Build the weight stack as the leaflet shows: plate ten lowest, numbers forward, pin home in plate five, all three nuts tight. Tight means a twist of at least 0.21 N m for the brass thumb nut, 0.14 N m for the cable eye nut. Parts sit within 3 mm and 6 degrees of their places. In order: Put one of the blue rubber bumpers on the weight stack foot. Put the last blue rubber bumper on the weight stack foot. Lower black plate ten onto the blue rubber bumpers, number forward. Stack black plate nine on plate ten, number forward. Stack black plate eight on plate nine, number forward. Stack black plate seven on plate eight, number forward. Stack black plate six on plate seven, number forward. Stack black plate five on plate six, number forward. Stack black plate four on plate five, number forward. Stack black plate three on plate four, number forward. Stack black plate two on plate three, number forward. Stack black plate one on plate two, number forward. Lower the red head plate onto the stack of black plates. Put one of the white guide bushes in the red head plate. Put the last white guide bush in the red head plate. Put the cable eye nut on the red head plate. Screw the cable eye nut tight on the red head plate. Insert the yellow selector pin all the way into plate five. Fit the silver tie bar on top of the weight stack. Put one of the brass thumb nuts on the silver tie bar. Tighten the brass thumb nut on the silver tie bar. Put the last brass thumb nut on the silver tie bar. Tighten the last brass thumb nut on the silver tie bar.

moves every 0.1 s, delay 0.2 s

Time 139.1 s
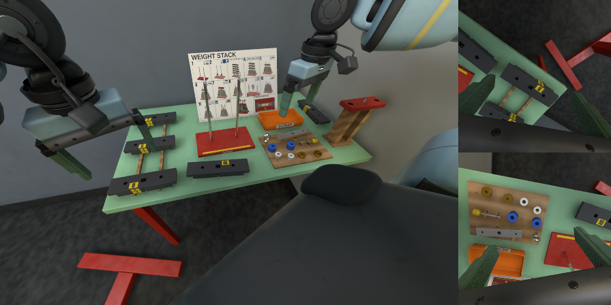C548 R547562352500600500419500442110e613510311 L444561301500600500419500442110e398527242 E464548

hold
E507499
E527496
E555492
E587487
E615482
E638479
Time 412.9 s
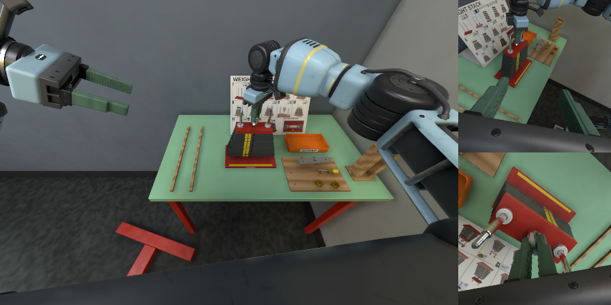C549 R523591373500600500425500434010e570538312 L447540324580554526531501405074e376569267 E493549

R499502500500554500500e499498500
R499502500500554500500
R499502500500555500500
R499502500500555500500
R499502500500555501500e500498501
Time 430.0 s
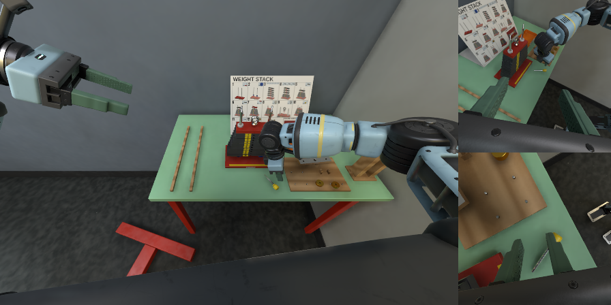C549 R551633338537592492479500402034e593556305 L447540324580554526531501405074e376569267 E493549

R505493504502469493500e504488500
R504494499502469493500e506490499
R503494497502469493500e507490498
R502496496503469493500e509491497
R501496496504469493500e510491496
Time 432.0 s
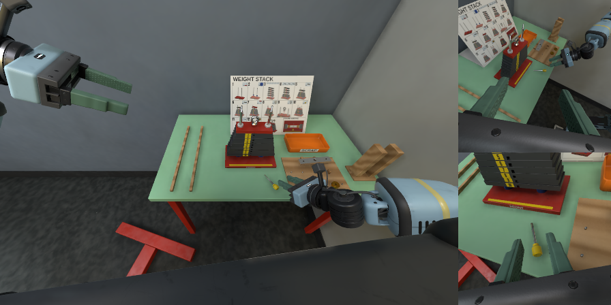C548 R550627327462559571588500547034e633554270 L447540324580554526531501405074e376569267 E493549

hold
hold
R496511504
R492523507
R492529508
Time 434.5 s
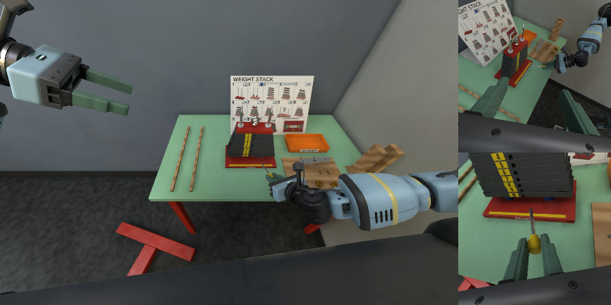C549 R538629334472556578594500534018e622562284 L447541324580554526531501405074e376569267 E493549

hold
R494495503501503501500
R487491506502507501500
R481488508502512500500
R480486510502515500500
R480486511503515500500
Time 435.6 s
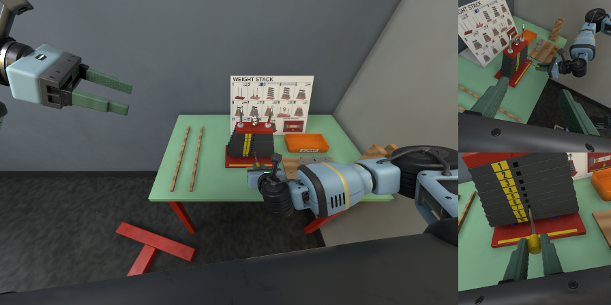C549 R525620342497551586600500504018e600569298 L447541324580554526531501405074e376569267 E493549

R499499508
R500499502500500500500
hold
R500500500
R500500501
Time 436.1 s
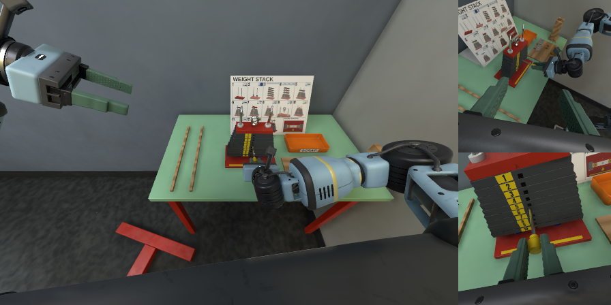C549 R523618346500550586600500500018e597568301 L447540324580554526531501405074e376569267 E493549

R499500503
R499499506
R500499507
R500500507
R500500506
R500500505
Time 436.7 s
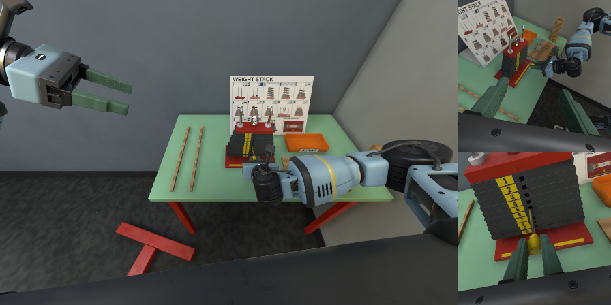C549 R523618348500550586600500500018e597567301 L447540324580554526531501405074e376569267 E493549

R500500504
hold
hold
hold
R500499504
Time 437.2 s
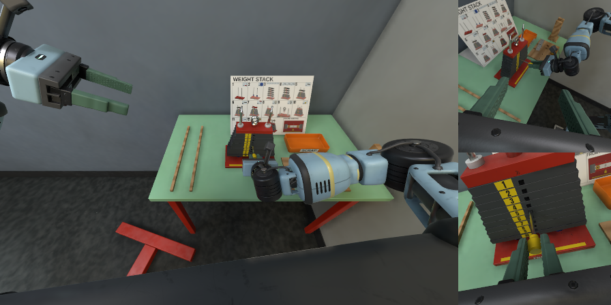C549 R523618351500550586600500500018e596567301 L447540324580554526531501405074e376569267 E493549

R500499508
R500499510
R500500508
R500500507
R500500506
R500500504
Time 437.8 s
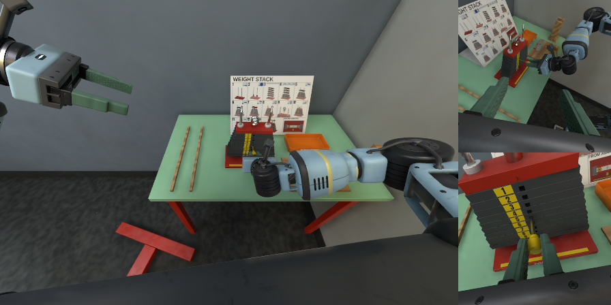C549 R523618354500550586600500500018e596566301 L447540324580554526531501405074e376569267 E493549

hold
R500500500
hold
R500500501
R500500509
R500501517
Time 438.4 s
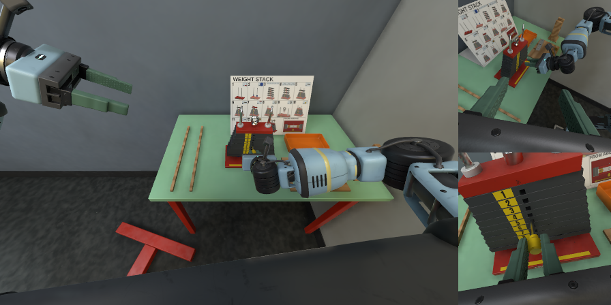C549 R523618356500550586600500500018e596566302 L447540324580554526531501405074e376569267 E493549

R500500517
R500500513
R500499510
R500499509
hold
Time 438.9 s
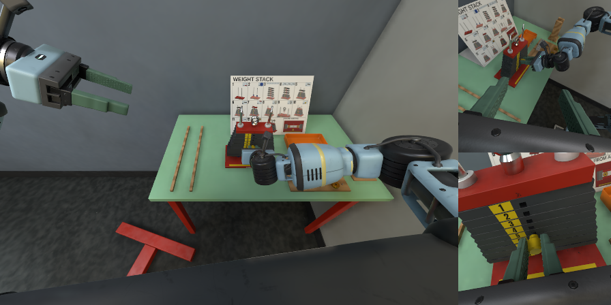C549 R523618363500550586600500500018e595565302 L447540324580554526531501405074e376569267 E493549

hold
hold
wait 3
R500499502501500499515
hold
hold
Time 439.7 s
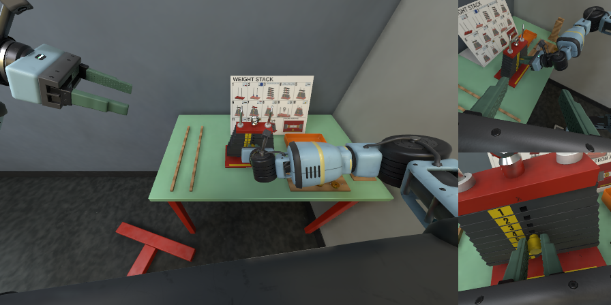C549 R523618365500551586600500500018e594565303 L447540324580554526531501405074e376569267 E493549

hold
hold
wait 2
R503494490499501500509
R508487482499502501500
R522480483497508501500
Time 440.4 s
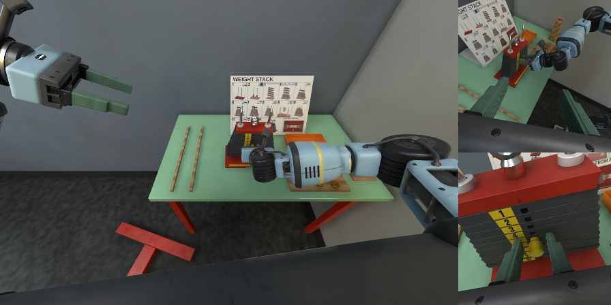C549 R523618365500550587600499500033e594565303 L447540324580554526531501405074e376569267 E493549

R536478488493516501500e516484496
R544477495490523501500e513482498
R548478501489527502500e510484498
R551483504489529504500
R552487505489530505500
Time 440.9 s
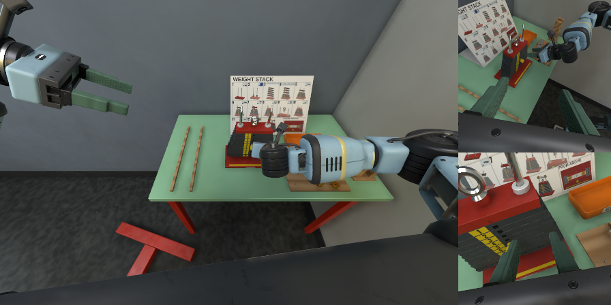C548 R537608358517558580598500479042e601559301 L447540324580554526531501405074e376569267 E493549

R553493504489531506500
R551498503490530508500
R550506502491530509500
R549513502492530509500
R546520502493529510500
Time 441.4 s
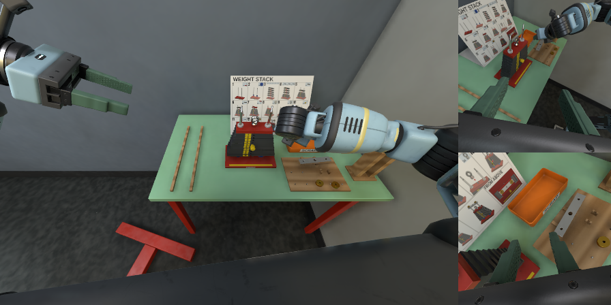C549 R565602360546575547572501430042e608555297 L447540324580554526531501405074e376569267 E493549

R543525502495528510500e507505494
R540529502496526510500
R535531503498521509500
R524527503499514506500
R513521501500507502500
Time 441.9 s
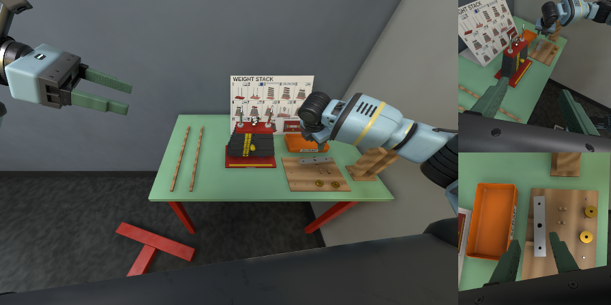C549 R589614361546588512525500403042e612558294 L447540324580554526531501405074e376569267 E493549

R505512500500503501500
hold
hold
hold
R500512501
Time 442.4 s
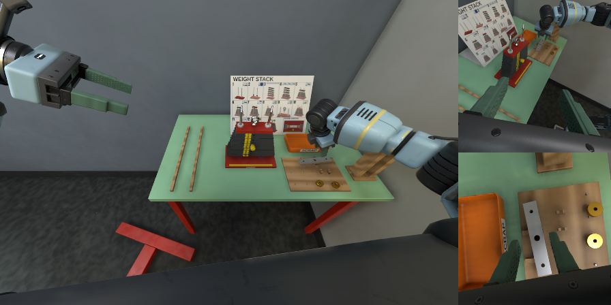C549 R597623361542591504511500401042e612562293 L447540324580554526531501405074e376569267 E493549

R501525501
R502532501
R504531501
R503526500
R502518500
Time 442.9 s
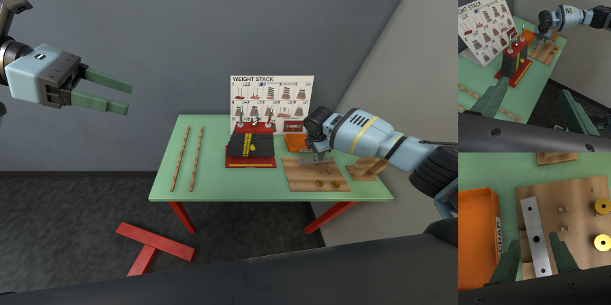C549 R597632362542591504511500401042e610565293 L447540324580554526531501405074e376569267 E493549

R501509501
R501503500
hold
R500500500500500500460
R500500500500500500460
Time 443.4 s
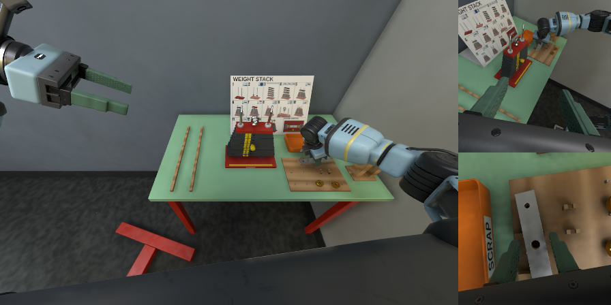C549 R598640362542591504511500401042e608569293 L447540324580554526531501405074e376569267 E493549

R500500500500500500460
R500500500500500500472
R500498500
R499488499
R498478497500502500500
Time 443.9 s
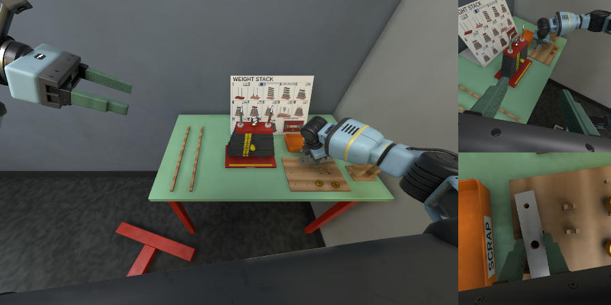C549 R598640362542591504511500401028e608569293 L447540324580554526531501405074e376569267 E493549

R494473493500508500500e503487502
R489473490500514499500
R486475487500517499500
R485481485500518500500
R484483485500519500500
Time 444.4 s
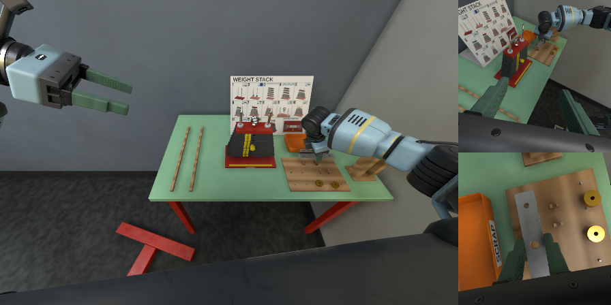C549 R595629359543590499497500400028e610565294 L447541324580554526531501405074e376569267 E493549

R484485486499519500500
R484487487499517500500
R486489488500516500500e497495504
R489491491500513500500e498492504
R493493494500509500500e499493503
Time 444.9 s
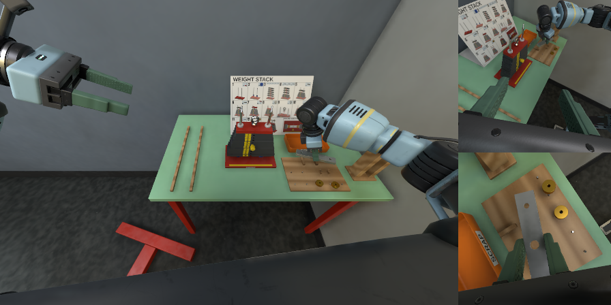C549 R586620351540590484464500407028e608564295 L447541324580554526531501405074e376569267 E493549

R496497497500505500500
R499499499
hold
hold
hold
R492493493500506500500e500494501
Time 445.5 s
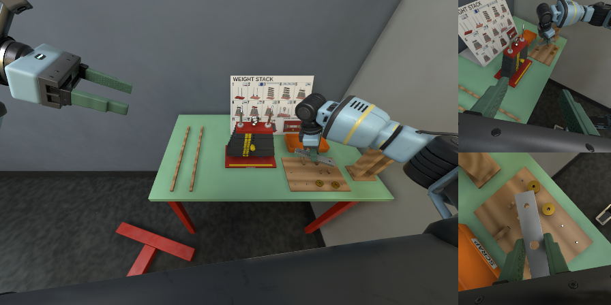C549 R584618348538590480453500412028e607561296 L447540324580554526531501405074e376569267 E493549

R484486486500514500500e500489503
R476480480500522500500e499483504
R471478477499529501500e499479505
R469475478500532501500e499474505
R470477480499533500500e499474503
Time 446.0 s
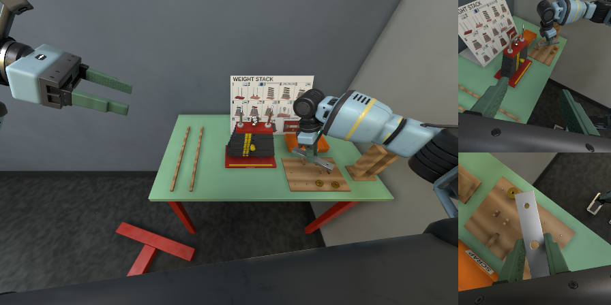C549 R576612342532591472432501426028e607557297 L447540324580554526531501405074e376569267 E493549

R470476484500533500500e499474502
R470477487500533500500e500481501
R471477491500533501500e501489500
R471476495500533501500
R472477501500533501500
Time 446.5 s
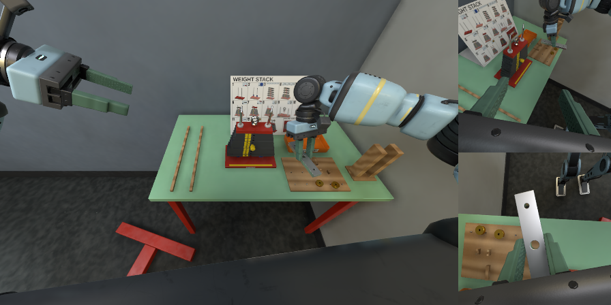C549 R560599333510591459402501479028e607544299 L447541324580554526531501405074e376569267 E493549

R472480506500533501500
R473480510500533500500
R474479513500533500500e496490502
R475480518500533500500e495489503
R477481523500533501500e494491503
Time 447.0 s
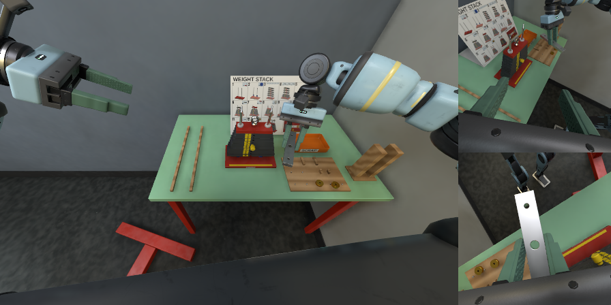C549 R544588335484591461408500540028e606541299 L447541324580554526531501405074e376569267 E493549

R480484526500532501500e493497504
R482483529501532500500
R482487531500533500500
R479483534500533500500
R480483536500531500500
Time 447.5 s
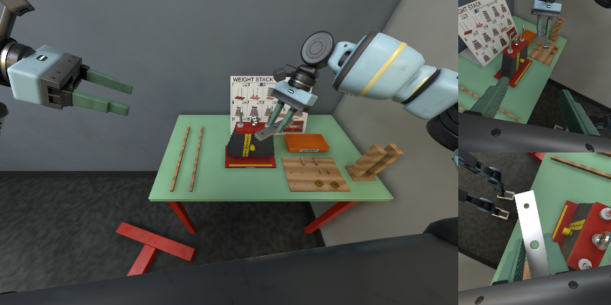C549 R533579349464591478448500586028e602538302 L447541324580554526531501405074e376569267 E493549

R481484536501529500500
R484490530501522500500
R488496522501514500500
R494500512500507500500
R499500504
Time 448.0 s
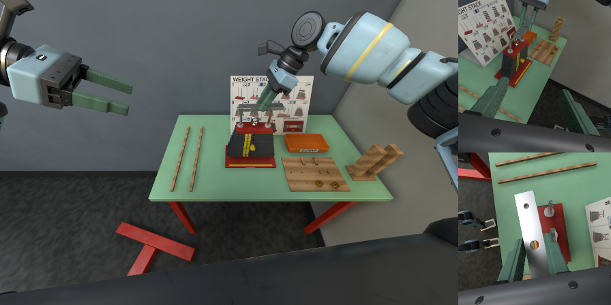C549 R523572367458591498496500600028e593533306 L447541324580554526531501405074e376569267 E493549

hold
hold
hold
R500500507
R500501514500501501500
R500504512
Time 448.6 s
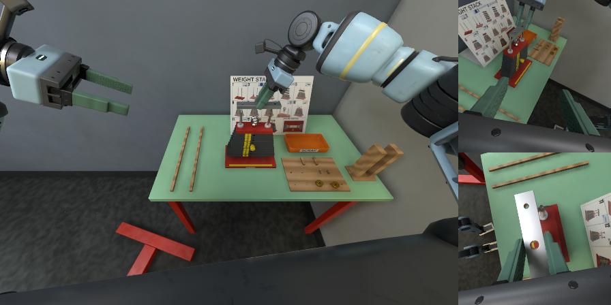C549 R522572369458591500500500600028e590533307 L447541324580554526531501405074e376569267 E493549

R500507507
R500509503e499500500
R500509501
hold
hold
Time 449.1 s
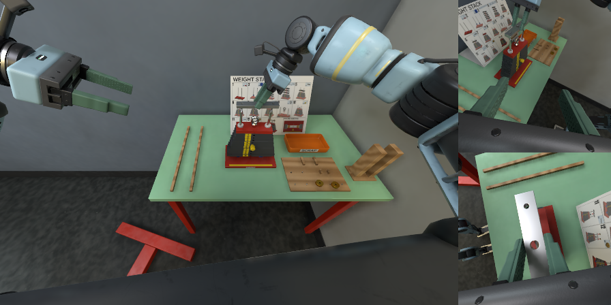C549 R522575373457590500501500600028e586534308 L447541324580554526531501405074e376569267 E493549

hold
R500500500
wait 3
R500500499
hold
hold
R500504500500500500500
R501508500
R500509500
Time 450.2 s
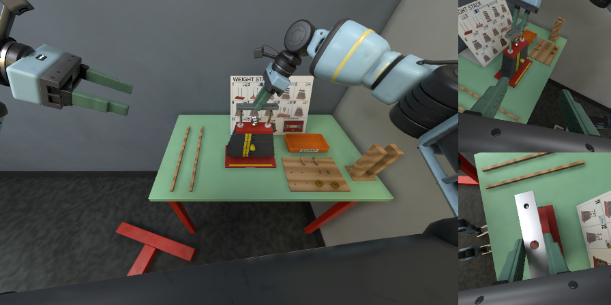C549 R522576373457590500501500600028e587535308 L447541324580554526531501405074e376569267 E493549

R500508500
hold
R500503499500500500515
R500503499500500500514
hold
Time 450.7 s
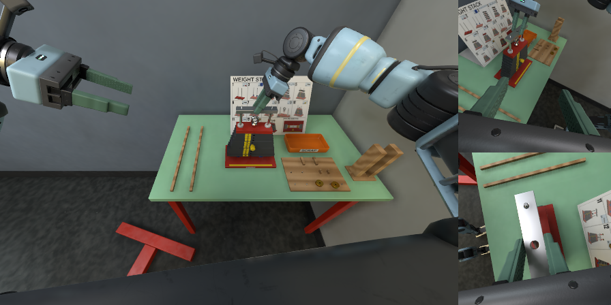C549 R522579374457590501501500600028e587536308 L447541324580554526531501405074e376569267 E493549

hold
R500499500
hold
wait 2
R507489498
R515480494500501499500
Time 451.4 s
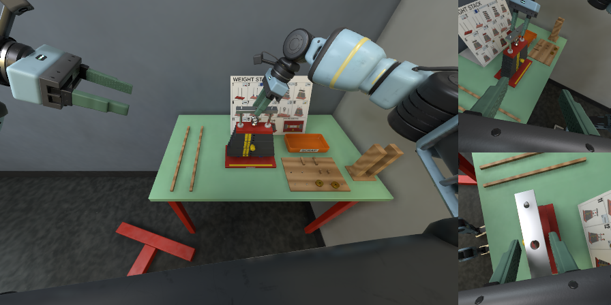C549 R522580373457590501501500600042e587537308 L447541324580554526531501405074e376569267 E493549

R524478481500503498500
R531485468499506496500
R534494460499508494500e547492474
R534504458499509493500e544494472
R536516462499509493500e540501472
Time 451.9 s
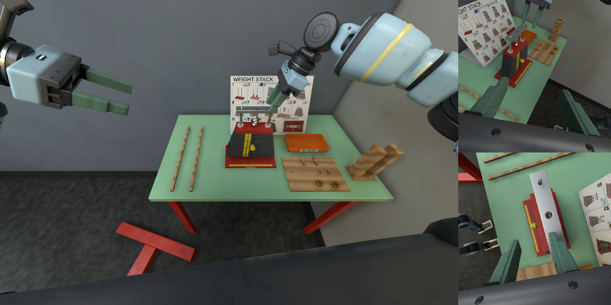C549 R533572363461592503507500600042e599533303 L447541324580554526531501405074e376569267 E493549

R539524468498510493500e535504472
R542533473497511492500
R542533480498511492500
R542540483496511492500
R541538486497511492500
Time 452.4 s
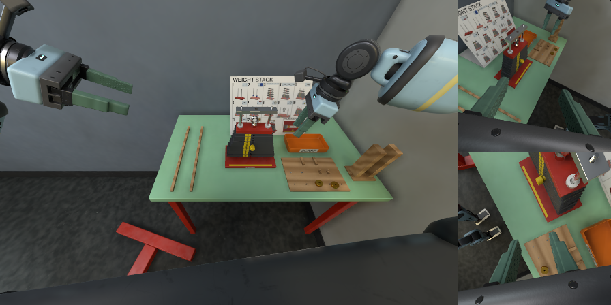C548 R554584346475597507526499597042e620534288 L447541325580554526531501405074e376569267 E493549

R541539487497511492500
R540539488496511492500
R540538489496511493500
R540539489497510493500
R538540490497508494500
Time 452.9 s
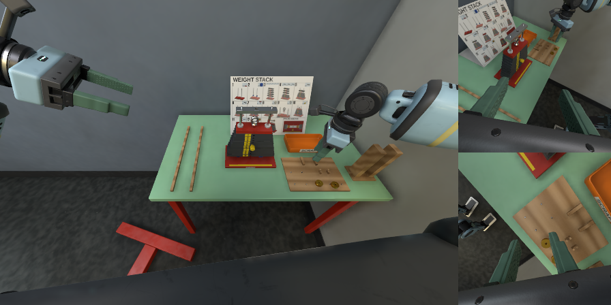C549 R576605338491599504546500589042e629541277 L447541324580554526531501405074e376569267 E493549

R533539491497507495500e506507491
R522533494498505497500e502505497
R512525498499503498500
R505513499
R501505499
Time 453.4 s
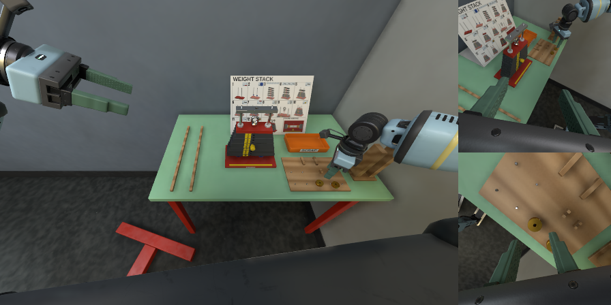C549 R593624334500600500557500582042e633545271 L447540324580554526531501405074e376569267 E493549

hold
hold
R498508500
R497517500
R497524500
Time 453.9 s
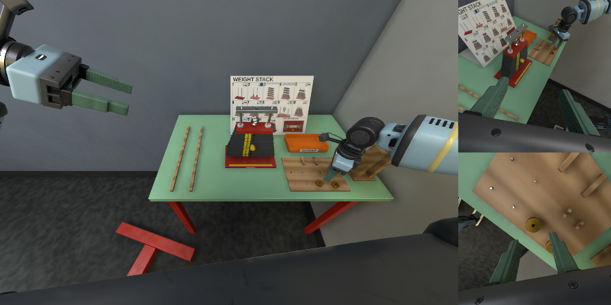C549 R594627333500600500557500582042e633546272 L447541324580554526531501405074e376569267 E493549

R497527501
R498525501
R499520501
R500515500
R500512500
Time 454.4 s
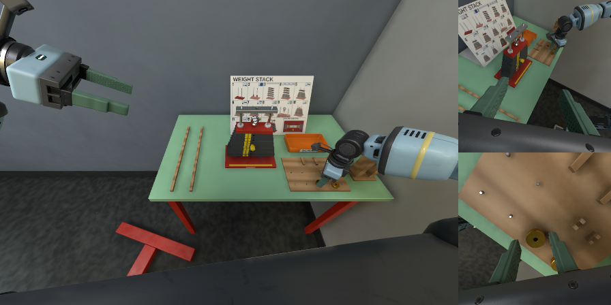C549 R592640333500600500557500582042e630550275 L447541324580554526531501405074e376569267 E493549

R500507500
hold
hold
R501500500500500500460
R501500500500500500460e500496501
R500500500500500500464
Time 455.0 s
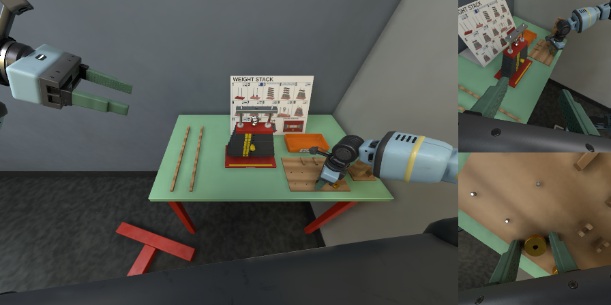C549 R592644334500600500557500582042e629553277 L447541324580554526531501405074e376569267 E493549

hold
R499498500
R499490500
R496479501500499500500
R488469502500496500500
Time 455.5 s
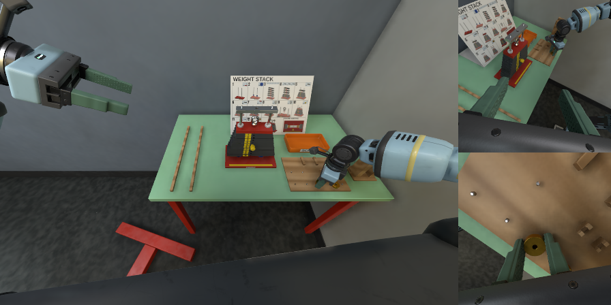C549 R592644333500600500557500582029e629551277 L447540324580554526531501405074e376569267 E493549

R481464504500492500500
R475466506500490500500
R472471508500489500500
R476479507500491500500
R483485504500493500500e493492509
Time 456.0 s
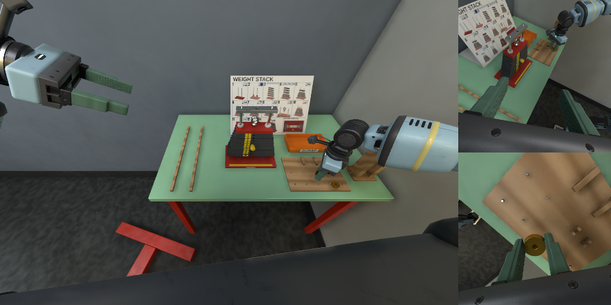C549 R585628335500600501549499587029e629547277 L447540324580554526531501405074e376569267 E493549

R492492501
R497497501
hold
hold
R493494500500492500500
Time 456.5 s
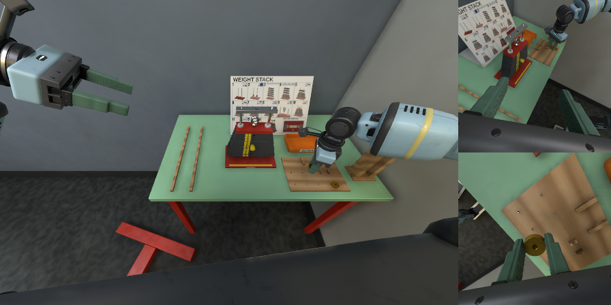C549 R577621337500600500539499592029e626545282 L447541324580554526531501405074e376569267 E493549

R486488501500484500500
R481483501500476500500
R478481500499471500500
R477481500500468500500
R479483500500466500500e491492510
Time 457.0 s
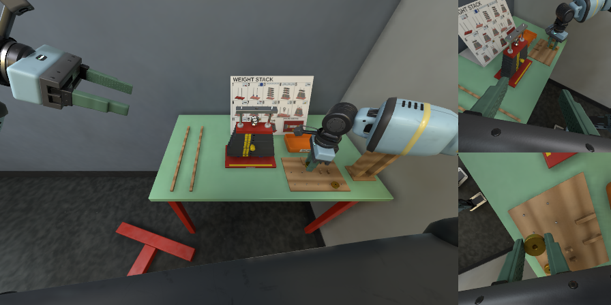C549 R572617338500600501518499598029e624543284 L447541324580554526531501405074e376569267 E493549

R480484501500466500500e490490510
R481484502499467500500e488492511
R480484503500467500500e489493510
R481487502500467500500e489495510
R482486502500466500500e489494509
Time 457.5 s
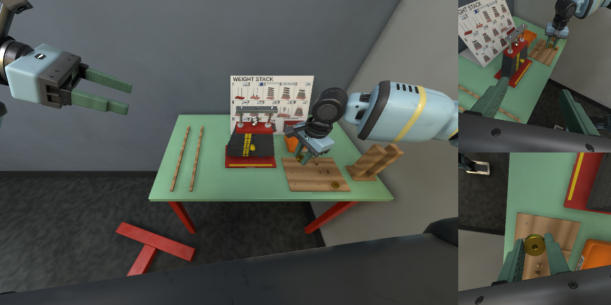C549 R560607338500600500457500590029e619539289 L447540324580554526531501405074e376569267 E493549

R483484503500466500500
R483486503500467500500
R484487503500467500500
R484486504500466500500
R485487504500466500500e488494508
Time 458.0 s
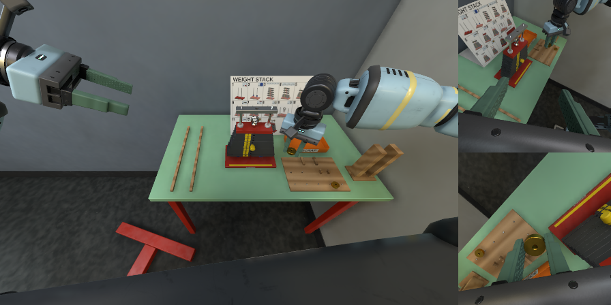C549 R551600339500600500412500547029e613536294 L447541324580554526531501405074e376569267 E493549

R484487505500466500500e487492508
R484487506500467500500e485493509
R485488506500467500500
R485489506500466500500
R485488507500466500500
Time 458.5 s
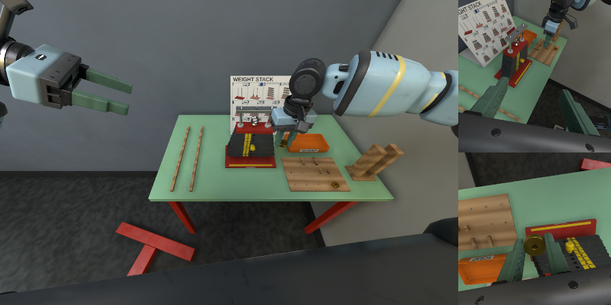C549 R542592342500600500401500485029e606533299 L447540324580554526531501405074e376569267 E493549

R486487508500467500500
R485488509500467500500e483494508
R485488510500466500500e483492507
R485488511501466500500
R485488511501466500500
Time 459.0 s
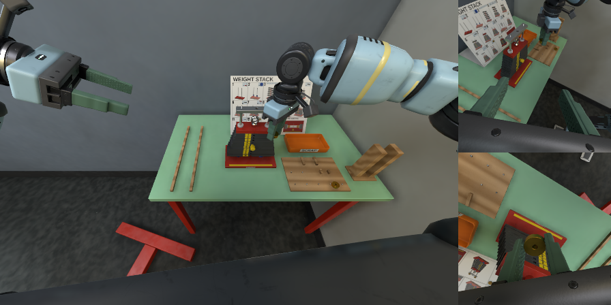C549 R534586346500600500429500429029e598531303 L447540324580554526531501405074e376569267 E493549

R486489511500466500500
R485488512500466500500
R485488514500467500500
R485489515501467500500e478495506
R485489515501466500500e476493506
